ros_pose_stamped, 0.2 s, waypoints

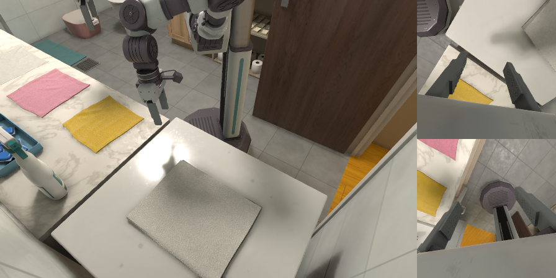R 518 48 1077, 0 0 -100, 0 -100 0, 104. L 288 520 963, -10 12 -99, 33 94 8, 70. Camera 245 1117 1540, -12 -62 -77, -98 18 0
right_pose: {position: {x: 0.5178, y: 0.0477, z: 1.0773}, orientation: {x: 1.000, y: 0.000, z: -0.001, w: 0.001}}
right_gripper: {position: 0.1040}
left_pose: {position: {x: 0.2876, y: 0.5201, z: 0.9627}, orientation: {x: -0.163, y: -0.984, z: -0.049, w: 0.058}}
left_gripper: {position: 0.0699}

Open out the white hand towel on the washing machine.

right_pose: {position: {x: 0.5174, y: 0.0474, z: 1.0773}, orientation: {x: 1.000, y: 0.000, z: 0.000, w: 0.001}}
left_pose: {position: {x: 0.2362, y: 0.6144, z: 0.9433}, orientation: {x: -0.301, y: -0.941, z: -0.121, w: 0.095}}
left_gripper: {position: 0.0439}
